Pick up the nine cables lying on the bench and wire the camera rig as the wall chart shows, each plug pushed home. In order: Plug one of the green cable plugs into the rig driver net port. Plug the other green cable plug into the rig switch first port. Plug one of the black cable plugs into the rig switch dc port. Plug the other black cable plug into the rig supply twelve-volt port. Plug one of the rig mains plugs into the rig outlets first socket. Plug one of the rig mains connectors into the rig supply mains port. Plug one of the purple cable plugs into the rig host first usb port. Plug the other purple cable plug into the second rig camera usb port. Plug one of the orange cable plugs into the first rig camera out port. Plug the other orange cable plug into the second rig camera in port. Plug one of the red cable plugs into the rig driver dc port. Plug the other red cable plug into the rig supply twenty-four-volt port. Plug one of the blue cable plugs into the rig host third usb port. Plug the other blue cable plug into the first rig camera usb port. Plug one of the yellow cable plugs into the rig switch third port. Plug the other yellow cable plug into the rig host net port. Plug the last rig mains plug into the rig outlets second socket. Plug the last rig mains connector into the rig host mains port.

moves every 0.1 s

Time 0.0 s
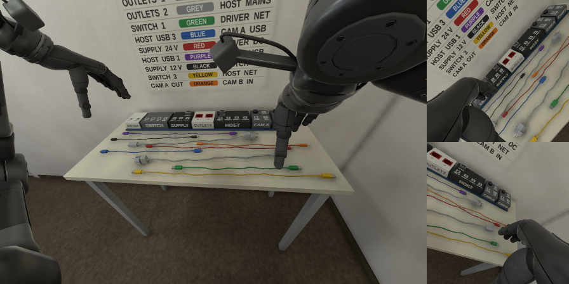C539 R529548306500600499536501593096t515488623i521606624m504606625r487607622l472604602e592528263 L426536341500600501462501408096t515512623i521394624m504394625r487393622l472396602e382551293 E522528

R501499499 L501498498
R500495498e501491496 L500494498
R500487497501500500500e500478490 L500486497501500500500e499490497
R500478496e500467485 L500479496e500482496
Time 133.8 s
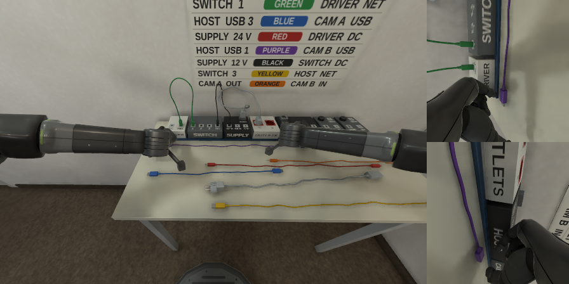C544 R596607360581559501498502600017t515524624i515570625m506544574r490541566l479539559e610548283 L444611353438574526455493411064t515507624i515401626m506456574r490460566l478461560e397538289 E500535

L499509501
L500506500
L500503498
L500501494i500498499
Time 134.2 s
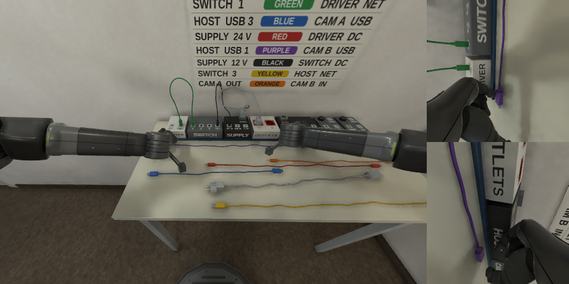C544 R596607360581559501498502600017t515524624i515570625m506544574r490541566l479539559e610548283 L444613354438574526455494411064t515507624i514400625m506456574r490460566l478461560e397540289 E500535

L500499493
L500497494
L500493495
L500488494i501496499
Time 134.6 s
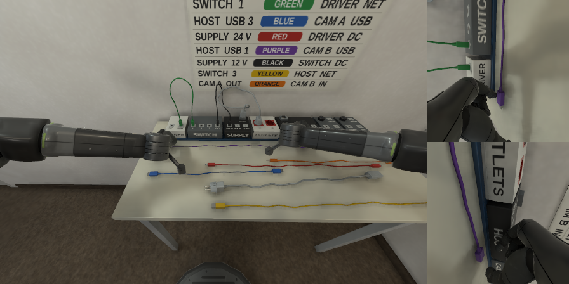C544 R596607360581559500498502600017t515524624i515570625m506544574r490541566l479539559e610548283 L444612351438574526455493411063t515507624i515402626m506456574r490460566l478461560e396540289 E500535

L500484492i501496499e498489496
L499484490i500497499
L499489491
L499495494
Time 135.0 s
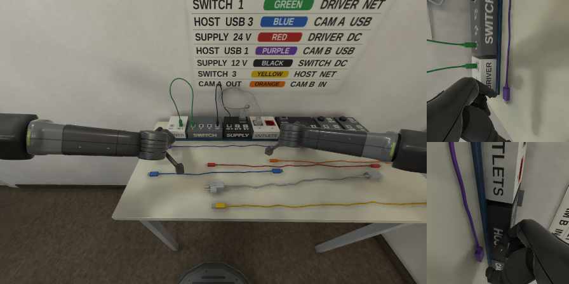C544 R596607361581559500498502600017t515524624i515570625m506544574r490541566l479539559e610548283 L444607348438574526454494411063t515507624i515402626m506456574r490460566l478461560e395537287 E500535

L499498498
hold
hold
L501499502501497501500t500498500i500499499
L503499506502494503500t500492500i500504499
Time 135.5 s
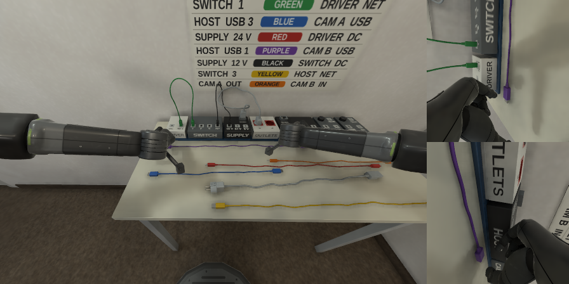C544 R596607361581559501498502600017t515524624i515570625m506544574r490541566l479539559e610548283 L444607349437573525457494410061t515506625i515403626m506456574r490460566l478461560e395536287 E500535

L507499511503490505500t500489500i500507499
L509499514504487506500t500489500
L510500516504484507500t500490499i500508499
L509501517504483507500t500490500i500512500
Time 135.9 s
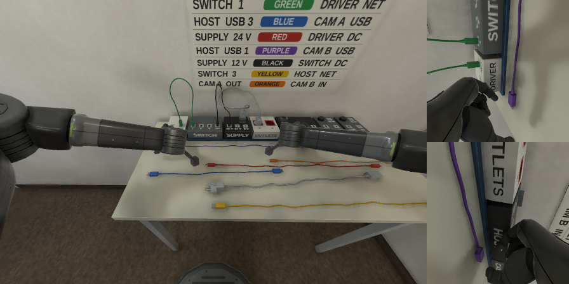C544 R596607360581559501498502600017t515524624i515570625m506544574r490541566l479539559e610548283 L446607354427567516474495404043t515492624i515413625m506456574r490460566l478461560e407538295 E500535

L510500517505483507500t500489500i500513500e544507520
L509500515505485507500t500489500i500512500
L508499512504488506500t500491500i500510500
L505499508503491504500t500492500i500505500
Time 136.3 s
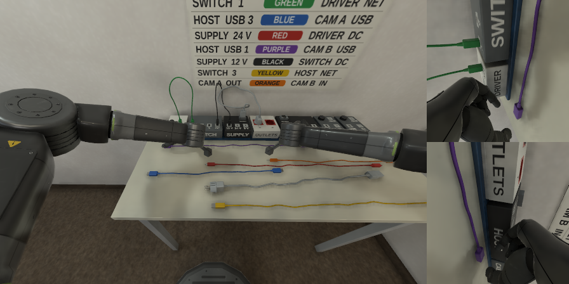C545 R596607360580559501498502600017t515524624i515569625m506544574r490541566l479539559e610547282 L449606359420560505493499400023t515480624i515427625m506456574r490460566l478461560e421540301 E500535

Ri501500500 L502499504t500498500i500504500
L500499501t500497500
Lt500497499i500506499r500500499
Ri500501500 Lt500498500i500501500
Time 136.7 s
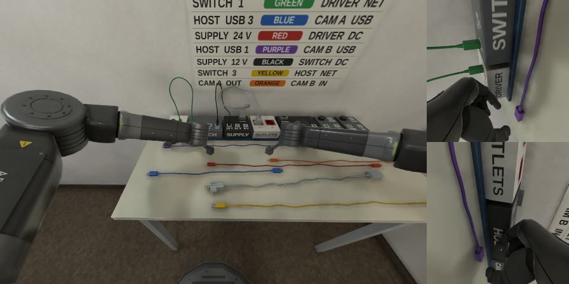C545 R596606360581559501498502600017t515524624i516569625m506544574r490541566l479539559e610547282 L450606360419559503496500400017t515476624i515432625m506456574r490460566l478461560e424541302 E500535

Lt500496499i500504499
R499500499i499501500 L499501499500499500500t500501500i500498500
R500503499i499501501 L498504500500498500500
R500507499500501499500 L498508500500497500500
R500510499 L498512501500497500500
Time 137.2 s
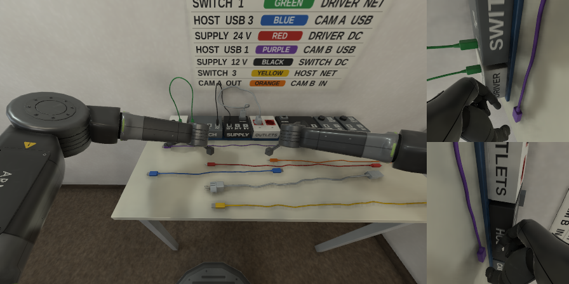C545 R596608360581559500498502600018t515524624i515571626m506544574r490541566l479539559e610548283 L449608360419559501498500400018t515476624i516430625m506456574r490460566l478461560e425543302 E500535

R499511499 L498514501500497500500
R499511499500501500500i500499499 L497514500
R499510499 L498512499
R500507499 L499508499
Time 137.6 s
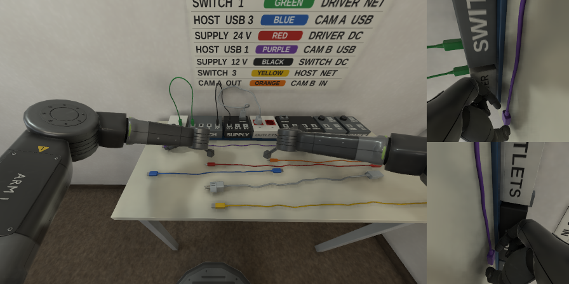C545 R596613360581559499500502600017t515524624i515569625m506544574r490541566l479539559e609551284 L449614361419559499501500400018t515476624i516430625m506456574r490460566l478461560e426547303 E500535

L499505499
R500501499
Lt500499500
Rt500499501 Lt501495500i500504500m500500499l500500499
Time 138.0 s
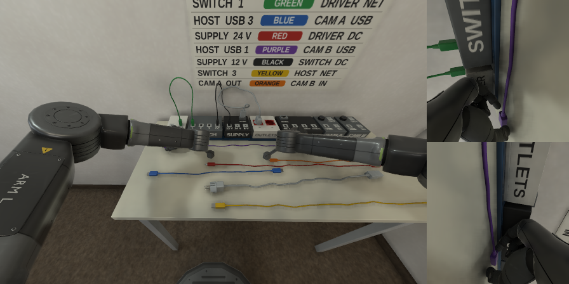C545 R596614360581559499499502600017t515524624i515569625m506544574r490541566l479539559e609551284 L449615361419559499501500400018t514476624i515430625m506456574r490460566l478461560e427548303 E500535

Lt501491499i501508499m500500497r500500497l501500497
Rt501501500i500498500 Lt501488498i501511498
Rt501505500i500496500 Lt502489497i502512497m500500497r500500497
Rt501506500 Lt501491498i501510498m500500497r500500497l501500498
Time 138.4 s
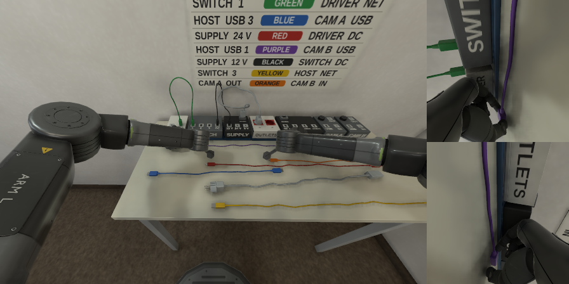C545 R596614360581559499499502600015t514526624i515568625m506544574r490541566l479539559e609551284 L449615361419559499501500400004t515466622i516437624m506456571r490460563l479461557e427548303 E500535

Ri500495500 Lm500500497l501500498
Rt501505500i501495500 Li501508498m500500497r500500497l500500498
Rt501505500i501495500 Lt501493498i501509497m500500497r500500497l500500498
Rt501505500i501494500 Lt501492498m500500497l500500498
